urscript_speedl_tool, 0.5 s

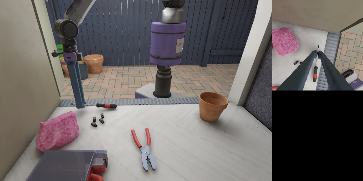R -330 489 752, -1 100 -1, -12 0 99, 5. Camera 1043, 0 47 88, 100 0 0

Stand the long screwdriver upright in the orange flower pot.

speedl(in_tool([-0.085, -0.001, -0.180, 0.00, 0.00, 0.00]), a=5)
rq_move(247)
